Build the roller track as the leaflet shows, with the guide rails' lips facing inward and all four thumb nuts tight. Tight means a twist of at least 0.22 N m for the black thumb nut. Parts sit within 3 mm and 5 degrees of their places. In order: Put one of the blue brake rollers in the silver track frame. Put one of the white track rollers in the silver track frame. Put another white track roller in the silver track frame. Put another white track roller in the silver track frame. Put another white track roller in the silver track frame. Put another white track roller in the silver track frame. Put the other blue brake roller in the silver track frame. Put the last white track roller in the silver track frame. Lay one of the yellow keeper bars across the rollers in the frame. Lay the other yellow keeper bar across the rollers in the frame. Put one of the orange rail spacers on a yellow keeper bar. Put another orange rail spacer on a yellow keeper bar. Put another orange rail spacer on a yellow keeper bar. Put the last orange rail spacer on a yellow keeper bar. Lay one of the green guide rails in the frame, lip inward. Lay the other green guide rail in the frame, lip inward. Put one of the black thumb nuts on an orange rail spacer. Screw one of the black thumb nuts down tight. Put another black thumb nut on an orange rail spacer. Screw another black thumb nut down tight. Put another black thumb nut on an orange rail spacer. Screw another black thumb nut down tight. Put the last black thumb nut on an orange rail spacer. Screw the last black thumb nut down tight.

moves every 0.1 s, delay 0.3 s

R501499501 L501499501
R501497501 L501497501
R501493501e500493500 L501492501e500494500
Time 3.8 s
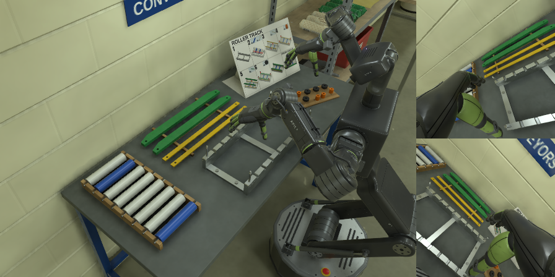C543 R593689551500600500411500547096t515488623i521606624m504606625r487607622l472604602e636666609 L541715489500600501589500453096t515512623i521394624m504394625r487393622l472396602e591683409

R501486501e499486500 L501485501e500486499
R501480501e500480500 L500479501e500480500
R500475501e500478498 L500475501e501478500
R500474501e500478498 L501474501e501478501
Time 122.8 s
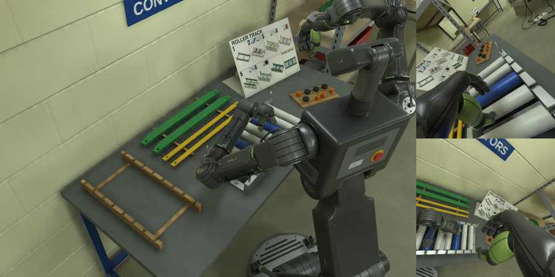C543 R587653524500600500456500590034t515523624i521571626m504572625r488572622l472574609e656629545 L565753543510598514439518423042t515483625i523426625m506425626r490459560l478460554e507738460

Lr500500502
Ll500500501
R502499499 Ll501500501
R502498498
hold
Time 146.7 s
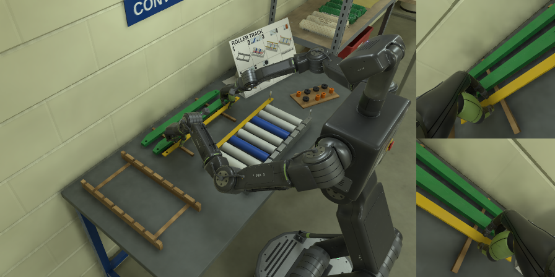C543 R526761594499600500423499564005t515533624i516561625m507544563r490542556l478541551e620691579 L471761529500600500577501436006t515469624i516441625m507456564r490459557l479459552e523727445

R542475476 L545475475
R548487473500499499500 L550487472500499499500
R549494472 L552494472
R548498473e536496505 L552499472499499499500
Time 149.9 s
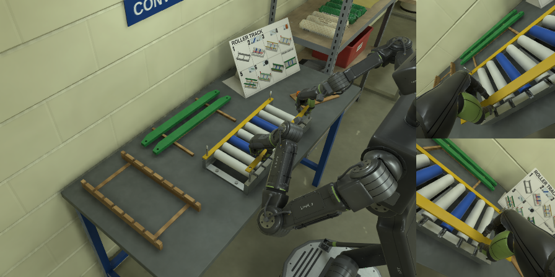C543 R607747556500600500422500562005t515533624i516561625m507545563r490543556l478542551e694682575 L555747490500600500578500438006t515469624i516441625m507455563r490457556l478458551e559738411

hold
hold
R501502497 L500502498
R502506496500501500500 L500506498500501500500
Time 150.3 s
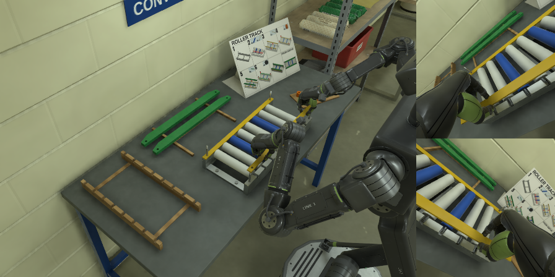C543 R608747556500600500422500562005t516533624i516561625m507545563r490543556l478542551e694682575 L556747490500600500578500438006t515469624i516441625m507455563r490457556l478458551e559738411

R502507497 L500507499
R501506498 L500506499
R500504499 L500505499
R500504499 L501504499
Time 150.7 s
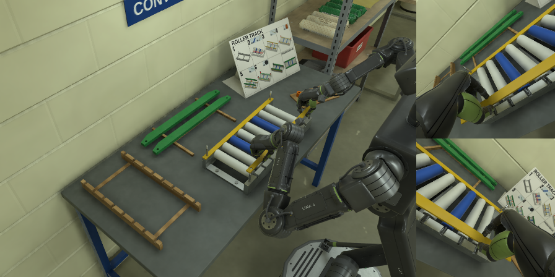C543 R608749556500600500422500563005t516533624i516561625m507545563r490543556l478542551e694683575 L555749489500600500578500437006t515469624i516441625m507455563r490457556l478458551e560739409

R500504499 L501503499
R501503499 L501503499
hold
L500500499
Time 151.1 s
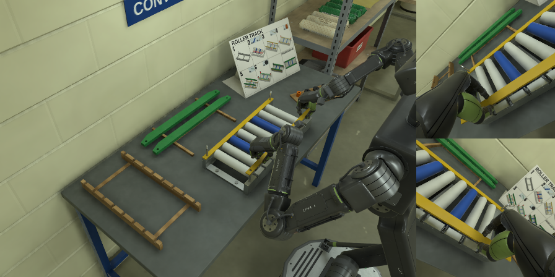C543 R608752556500600500422501563005t516533624i516561625m507545563r490543556l478542551e693684575 L555751489500600500578500437006t515469624i516441625m507455563r490457556l478458551e560740408

R500499499
hold
hold
hold
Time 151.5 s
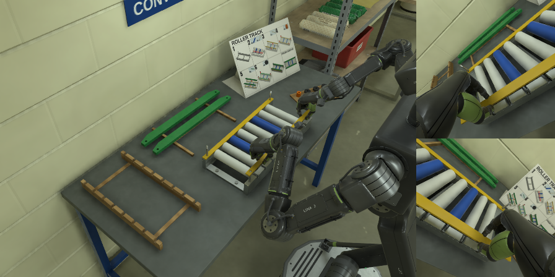C543 R608753556500600500422500563005t516533624i516561625m507545563r490543556l478542551e693684575 L555752489500600500578500437006t516469624i516441625m507455563r490457556l478458551e561740408

hold
L500499498
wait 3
R498502498 L498502499
R497505498 L497505498
R500505497 L501505496t505466484i506531484
R503503496500500501500 L504503496
R501501499 L501501500
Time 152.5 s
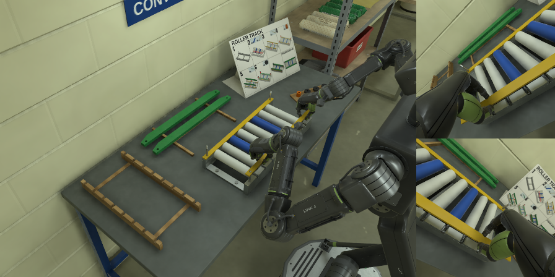C543 R608754556500600500422501563005t516533624i516561625m507545563r490543556l478542551e692685575 L555753489500600500578500437006t516469624i516441625m507455563r490457556l478458551e561740407

R498501502 L497501503
R501501501 L501501501
R505501498 L505500499
R502501501 L503501502
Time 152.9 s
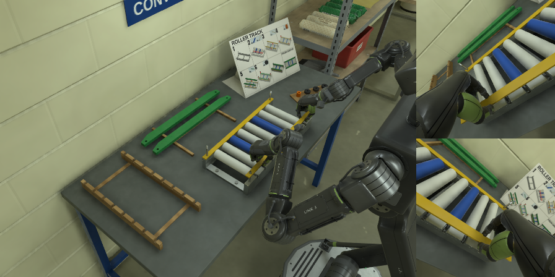C543 R608755556500600500422500563005t516533624i516561625m507545563r490543556l478542551e693686575 L555754489500600500578500437006t516469624i516441625m507455563r490457556l478458551e561741407

R498500503 L499499504
R498500501 L499499501
R499500498 L500500498
R500501498
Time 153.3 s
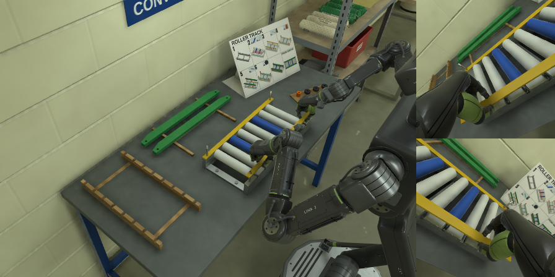C543 R608755556500600499422500563005t516533624i516561625m507545563r490543556l478542551e693686575 L555755490500600499578499437006t515469624i516441625m507455563r490457556l478458551e562741407

R500500498
hold
hold
R500506499 L500506499
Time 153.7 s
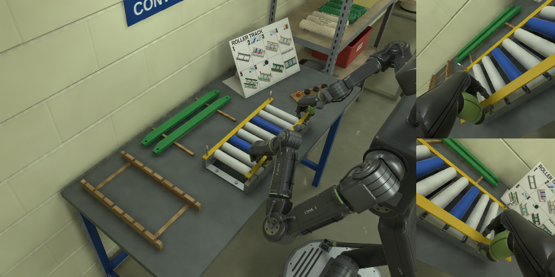C543 R608756556500600499422500563005t516533624i516561625m507545562r490543556l478542551e693686575 L555756489500600500578500437006t516469624i516441625m507455563r490457556l478458551e562741406

R500513499 L500513499
R500517499 L500518499
R500517499 L500518499
R500514499 L501515499
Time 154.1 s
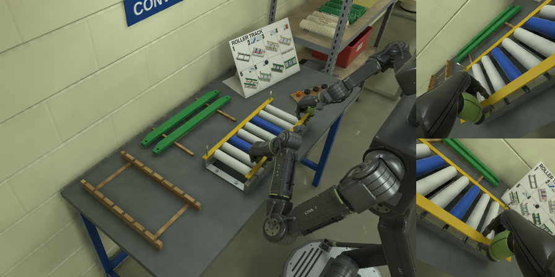C543 R608759556500600500422500563005t516533624i516561625m507545562r490543556l478542551e692688575 L555758489500600500578500437006t516469624i516441625m507455563r490457556l478458551e563742405

R501511499 L501511499
hold
hold
R500500499 L500500499
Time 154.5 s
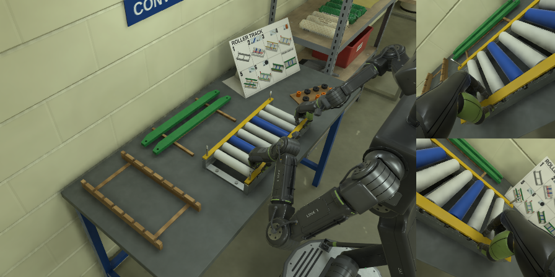C543 R608766556500600500422500563005t516533624i516561625m507545562r490543556l478542551e691691575 L555765489500600500578500437006t516469624i516441625m507455563r490457556l478458551e565744402

hold
Rt503526489i504475489 Lt504474490i504525489
Rt501509497i501491497 Lt501491497i501509497
Rt500499500i501501500 Lt500501500i500499500
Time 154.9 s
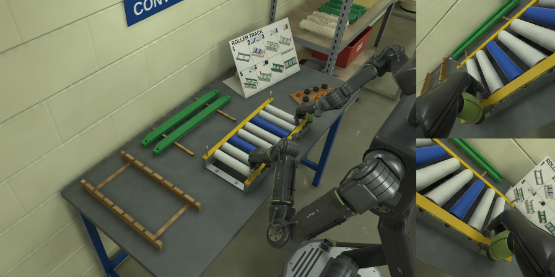C543 R608766556499600500422500563005t516533624i516561625m507545562r490543556l478542551e691691575 L555766489500600500578500437006t516469624i516441625m507455563r490457556l478458551e565744402

R501500499t501497500i501503500 Lt500503500i500497500
Rt500496500i500505500 Lt500504500i500495500
Rt500492500i499508500m500499505r500498504l500499502 Lt499507500i499491500m500501505r500502503l500502503
Rt499494500i499506500m500498507l501498505 Lt499505500i499493500m500500506r500501503
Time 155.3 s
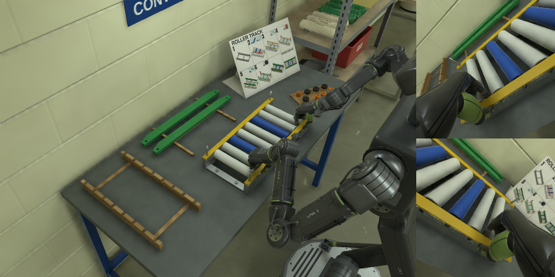C543 R608766556500600500422500563010t516529624i516564625m507545562r490543556l478542551e691691575 L555766489500600500578500437010t516472624i516438626m507455563r490457556l478458551e565744402

Rt499497500i499502500m500498507r500498507l500499504 Lt499502501m500500506r500502506l501502506
R500497499m500500506r500500504 L501496499m499500506r500501504l501500504
R500486499t500501500m500500505r500500504l500500502 L501485499t500499500m499501504l501500502
R501473500t500501500m500500502e505484501 L499471498t500499500i500501500m500501503r500500502l500500502
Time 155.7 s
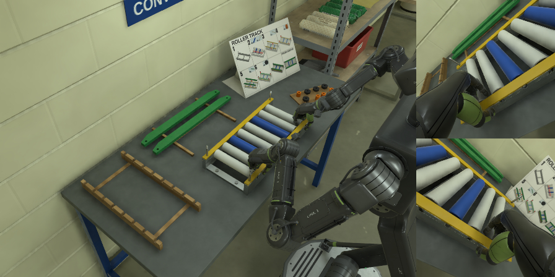C543 R608766556500600500422500563018t515523624i515570625m507543569r490541561l478540555e691691575 L555766489500600500578500437019t515477624i515430626m507456569r490458560l478460554e565744402

R505462504m499500502r500500502 L489460490500499501500m500500502r500500502e484484504
R510458511500502499500r500500502l500500502 L478455480500497500500r500500502e481478496
R519465525500508500500 L469453473500496500500r500500502l500500501e481475488
R529478539500514500500r500499501 L464456470500495500500
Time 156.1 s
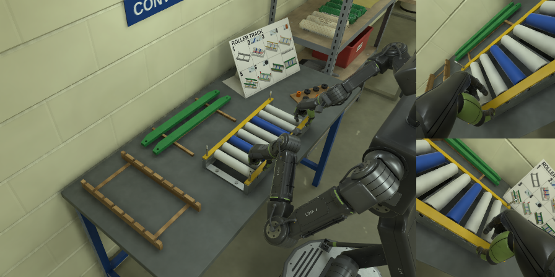C543 R609754557499600500422500563017t515524624i515569625m506543574r490541565l478540557e694686575 L552753487499600500579500438017t515476625i515431626m506457574r490459564l478460558e561741404

R534490546500516500500l501500501 L463458470500495500500e482471481
R535496548500515500500 L462458470500495499500r500501501l501501501e480462475
R535498549500515500500l501499501 L461458469500495500500e482456470
R535497549500515499500 L461459468500495500500e488462474
